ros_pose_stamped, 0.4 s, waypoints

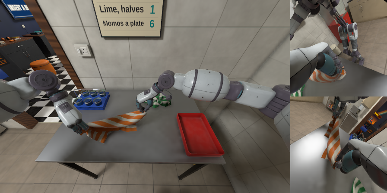R 574 3 1004, 1 0 -100, 0 100 0, 0, tips 23 54 150, 30 71 154, 6 65 153. L 408 320 1056, 0 0 -100, 61 79 0, 0, tips 19 -46 154, 30 -62 155, 5 -60 154. Base. Head 0 43. Camera 168 0 1501, 73 0 -68, 0 -100 0
right_pose: {position: {x: 0.5740, y: 0.0033, z: 1.0042}, orientation: {x: 0.002, y: 1.000, z: 0.001, w: 0.005}}
right_gripper: {position: 0.0000}
right_thumb: {thumb_x: 0.0235, thumb_y: 0.0536, thumb_z: 0.1501}
right_index: {index_x: 0.0298, index_y: 0.0706, index_z: 0.1541}
right_middle: {middle_x: 0.0062, middle_y: 0.0655, middle_z: 0.1525}
left_pose: {position: {x: 0.4078, y: 0.3195, z: 1.0556}, orientation: {x: 0.321, y: 0.947, z: 0.002, w: 0.001}}
left_gripper: {position: 0.0000}
left_thumb: {thumb_x: 0.0189, thumb_y: -0.0460, thumb_z: 0.1540}
left_index: {index_x: 0.0303, index_y: -0.0617, index_z: 0.1547}
left_middle: {middle_x: 0.0046, middle_y: -0.0605, middle_z: 0.1537}
base: {forward: 0.0000, left: 0.0000, turn_left: 0.000}
head: {pan: 0.000, tilt: 0.750}

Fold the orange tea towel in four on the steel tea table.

right_pose: {position: {x: 0.5269, y: -0.0325, z: 1.0883}, orientation: {x: 0.039, y: 0.999, z: 0.001, w: 0.002}}
right_thumb: {thumb_x: 0.0255, thumb_y: 0.0760, thumb_z: 0.1400}
right_index: {index_x: 0.0289, index_y: 0.0502, index_z: 0.1459}
right_middle: {middle_x: 0.0064, middle_y: 0.0581, middle_z: 0.1495}
left_pose: {position: {x: 0.3958, y: 0.3028, z: 1.1078}, orientation: {x: 0.310, y: 0.951, z: 0.002, w: 0.000}}
left_thumb: {thumb_x: 0.0256, thumb_y: -0.0821, thumb_z: 0.1386}
left_index: {index_x: 0.0281, index_y: -0.0387, index_z: 0.1436}
left_middle: {middle_x: 0.0066, middle_y: -0.0506, middle_z: 0.1483}
base: {forward: 0.0000, left: 0.0001, turn_left: 0.000}
